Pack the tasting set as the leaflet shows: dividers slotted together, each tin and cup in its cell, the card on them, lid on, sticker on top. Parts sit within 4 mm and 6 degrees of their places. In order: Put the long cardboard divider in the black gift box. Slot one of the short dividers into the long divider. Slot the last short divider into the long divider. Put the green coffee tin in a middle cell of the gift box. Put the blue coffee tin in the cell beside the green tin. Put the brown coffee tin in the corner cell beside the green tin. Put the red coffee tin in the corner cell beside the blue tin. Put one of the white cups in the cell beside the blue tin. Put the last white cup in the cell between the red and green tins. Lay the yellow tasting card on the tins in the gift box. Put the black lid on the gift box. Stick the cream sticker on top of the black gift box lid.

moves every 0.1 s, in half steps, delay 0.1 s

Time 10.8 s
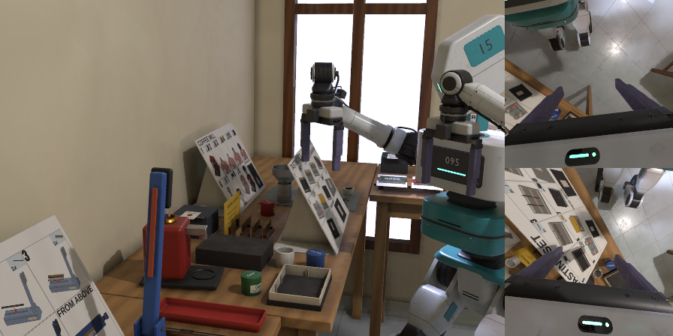C514 R549603685501600499557499418128e561569751 L625603624500600500556500417128e674570579

hold
R500496500 L500496500
R500488500e500488500 L500488500e500488500
R500476500e500474500 L500476500e500474500
R500464500e500464500 L500464500e500464500
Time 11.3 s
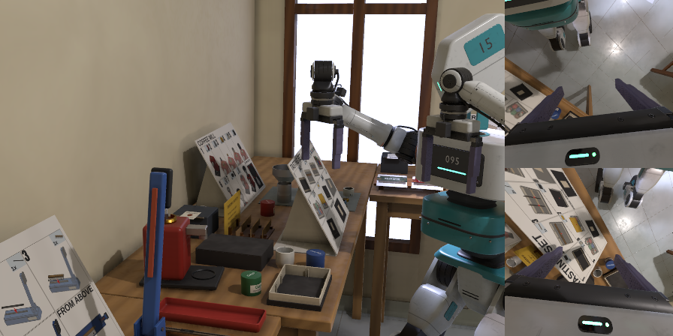C514 R549601685501600499557499418128e561568751 L625601624500600500556500417128e674569579

R500456500e500460498 L500456500e500458502
R500450500e501456496 L500450500e497456503
R500454500e500458498 L500454500e498458502
R500460500e500460500 L500460500e500460500
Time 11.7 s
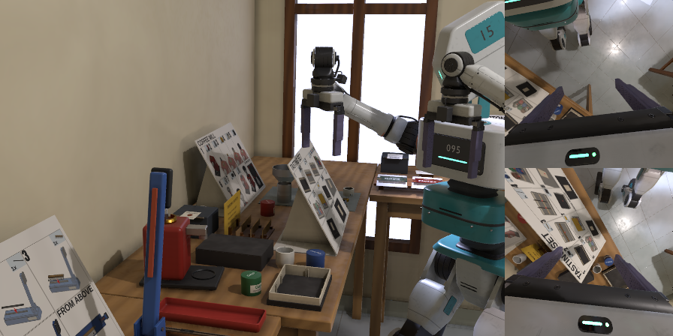C514 R549591685501600499557499418128e561559751 L625591624500600500556500417128e674560579

R500462500e500460500 L500462500e500460500
R500460500e500460500 L500460500e500460500
R500462500e500460502 L500462500e500460500
R500462500e500460502 L500462500e500460500
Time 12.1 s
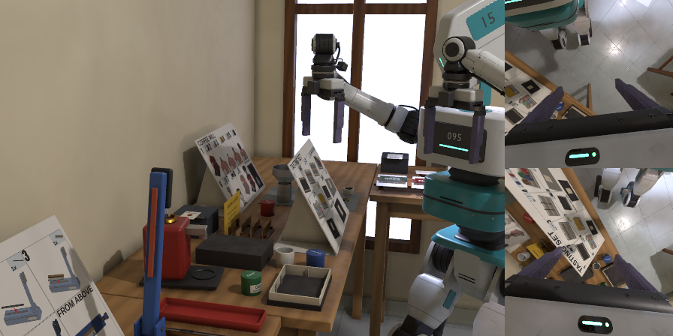C514 R549582685501600499557499418128e561550751 L625582624500600500556500417128e674551579

R500460500e500460500 L500460500e500460500
R500460500e500460500 L500460500e500460500
R500458500e500458500 L500458500e500460500
R500458500e500458500 L500458500e500458500
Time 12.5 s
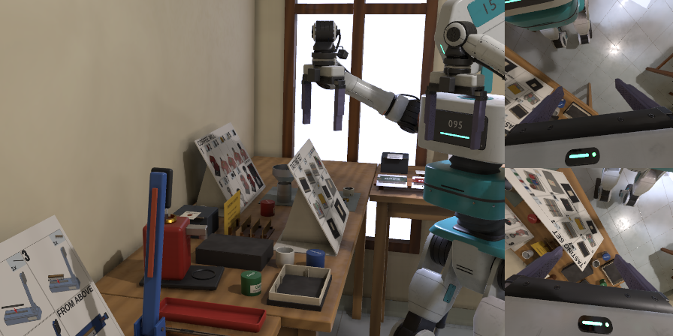C514 R549573685501600499557499418128e561541751 L625573624500600500556500417128e674542579

R500460500e500460500 L500460500e500460500
R500462500e500462500 L500464500e500462500
R500462500e500462500 L500464500e500462500
R500466500e500464502 L500466500e500464498
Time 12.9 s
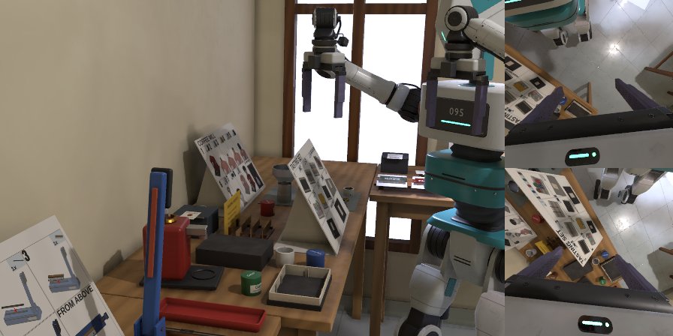C514 R549564685501600499557499418128e561532751 L625564624500600500556500417128e674533579

R500478500e497470503 L500476500e501470496
R500492500 L500490500e503484497
hold
hold
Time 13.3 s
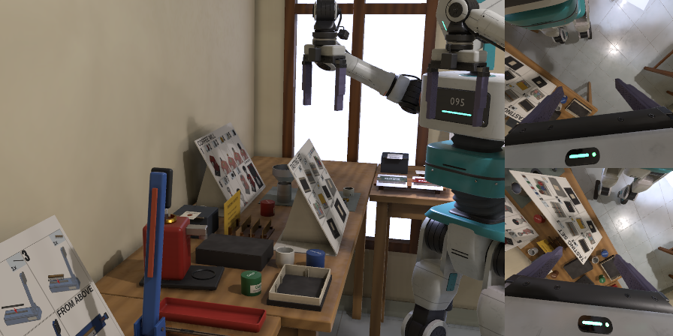C514 R549560685501600499557499418128e561526751 L625560624500600500556500417128e674527579

hold
hold
R500498500
B505500503
B517500508
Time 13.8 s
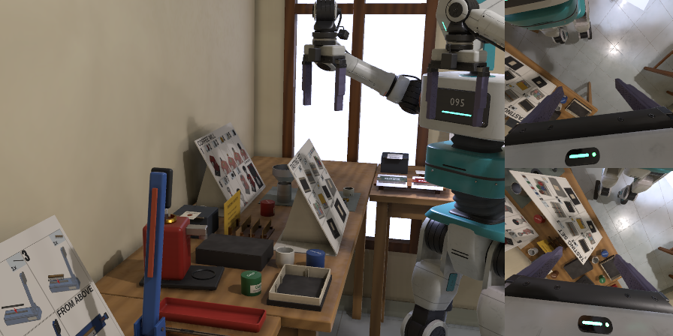C514 R549560685501600499557499418128e561526751 L625560624500600500556500417128e674527579

B531500515
B542501521
B551501526
B558502529
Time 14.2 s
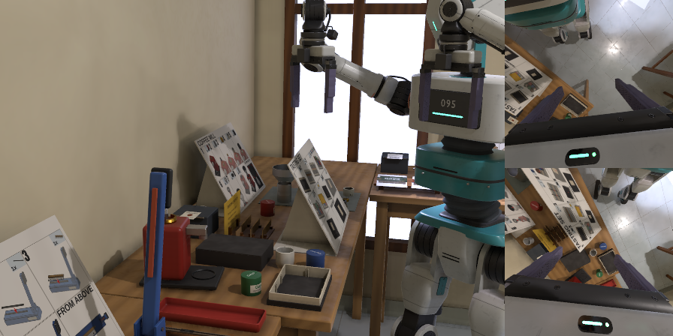C514 R538560670501600499561499421128e549526740 L617560613500600499561500421128e669527572

R501500498 B561502530
B560502530
B556501529
B550501525
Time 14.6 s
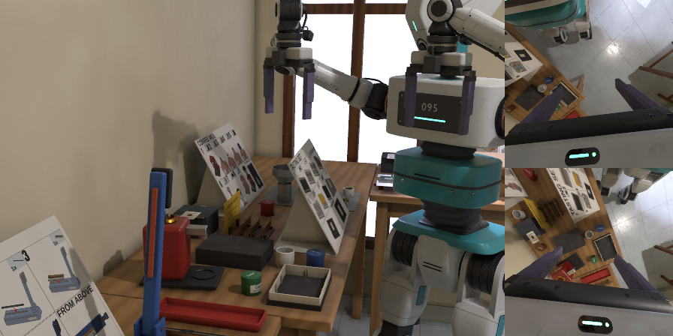C514 R520560640501600499568499427128e525526712 L604560591500600500568500426128e660527556

B540501520
B528501514
B514500508
hold
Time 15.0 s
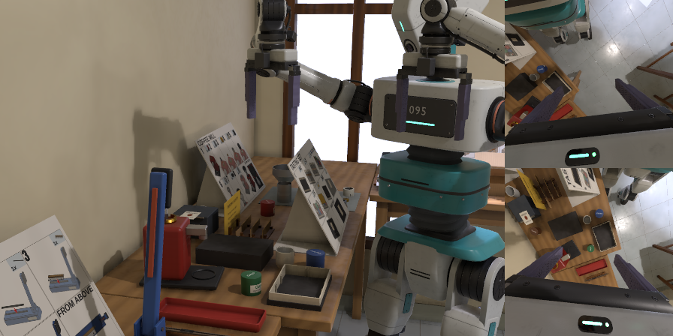C514 R511560622501600500572499431128e510526691 L598560577500600500572500430128e655527544

hold
hold
R498500499
hold
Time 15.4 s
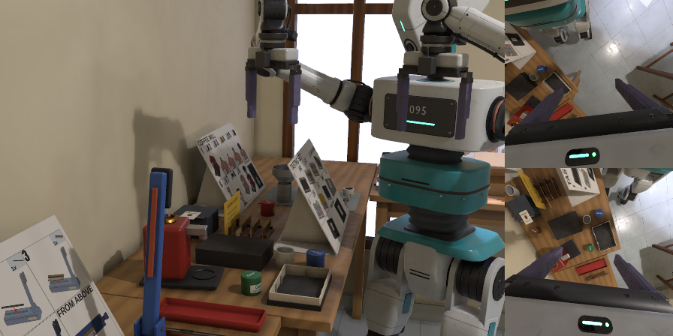C514 R512560623501600499572499431128e509526690 L598560578500600500572500430128e655527544

hold
hold
E501508
E502531
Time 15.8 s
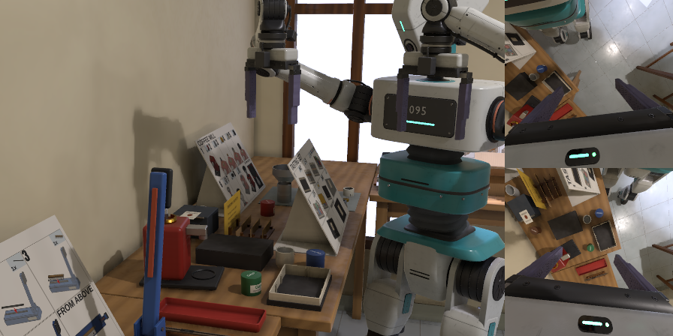C514 R511560623501600499572499431128e509526690 L598560578500600500572500430128e655527544

E503560
E504579
E504576
E503553
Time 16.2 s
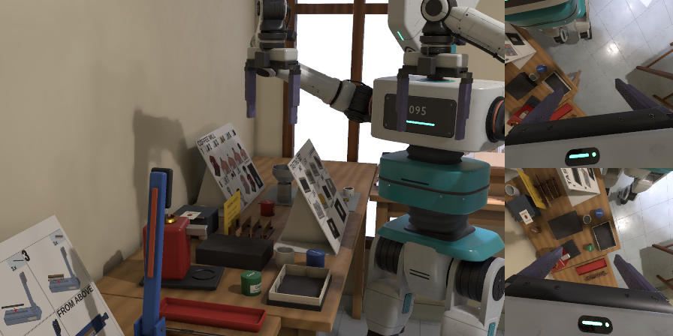C514 R511560623501600499572499431128e509526690 L598560578500600500572500430128e655527544

hold
hold
hold
hold
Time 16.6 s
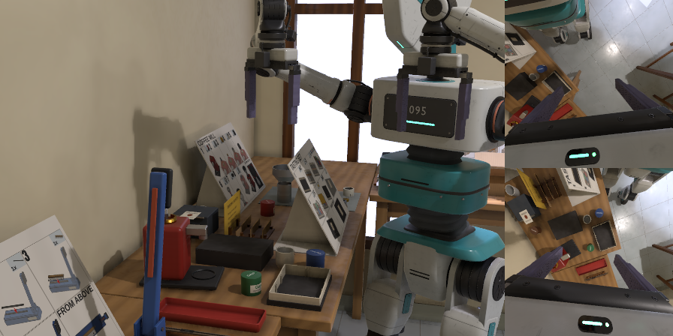C514 R511560623501600499572499431128e509526690 L598560578500600500572500430128e655527544

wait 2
R499510513500512500460e500498520
R495522529500524500460
R491534547500536500460
R488546558500546500500
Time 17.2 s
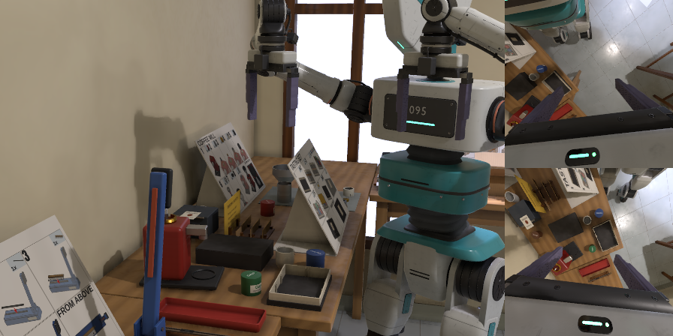C514 R511562625500600499566499425128e509527694 L598560578500600500572500430128e655527544

R487550565501552498460
R488548563501552498460
R488550563500552500460
R486550562500554500464e506530571
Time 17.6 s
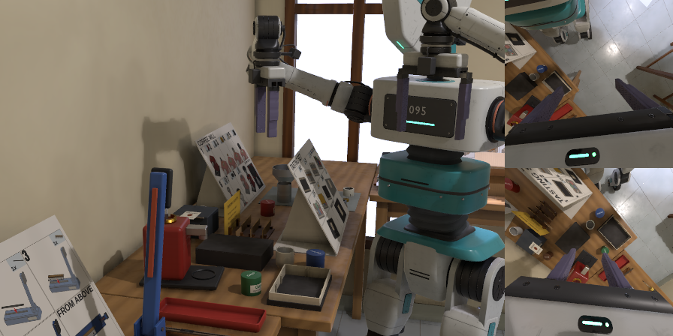C514 R508573639500600499533499406055e507534709 L598560578500600500572500430128e655527544

R486548564501554498500
R486548562501552498500
R486548562500552500500
R486548564500554500500
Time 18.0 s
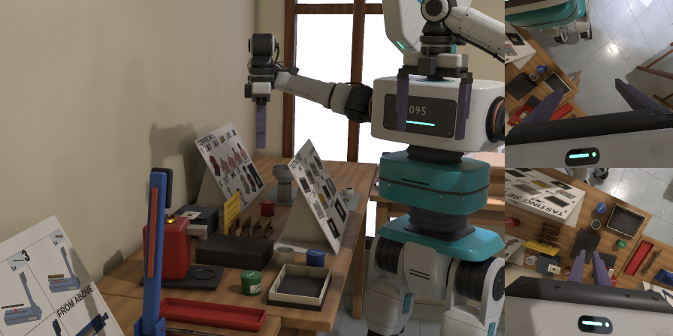C514 R505584653500600498493498400019e509541724 L598560578500600500572500430128e655527544

R487552567502554501500
R487552565503552499500
R488552563501552498500
R488552563500554500500
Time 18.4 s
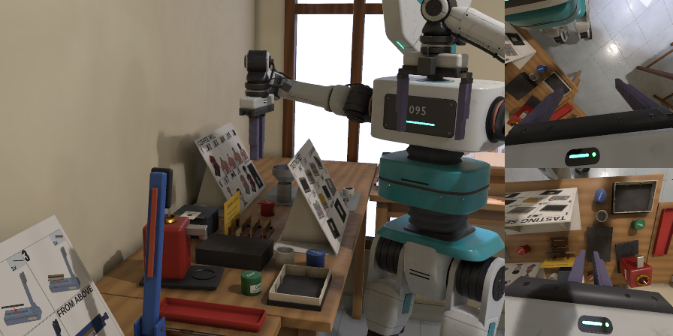C514 R502595668499600499453499412019e514551738 L598560578500600500572500430128e655527544

R486552562500554500500
R486552562502552501500
R487552565502552501500
R487550565500552500500
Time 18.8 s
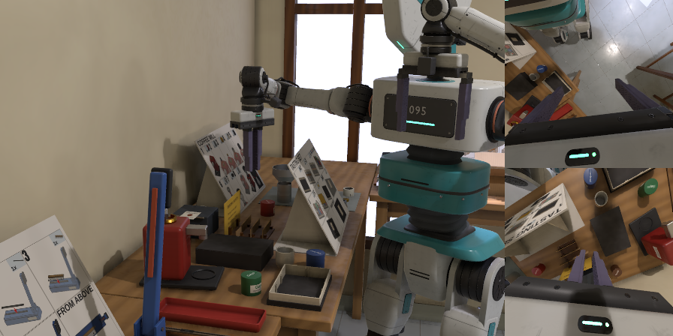C514 R499607682499600499422499438019e522559750 L598560578500600500572500430128e655527544

R487550565500552500500e549532541
R486550564502554501500e547536535
R485548561502554501500
R486548562500552500500
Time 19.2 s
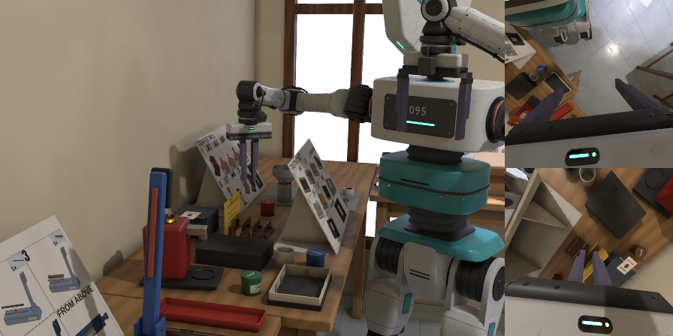C514 R496618696499600500403499475019e533566759 L598560578500600500572500430128e655527544

R487546560500550500500
R485542555502544501500
R488532541502534501500
R493520525499522502500
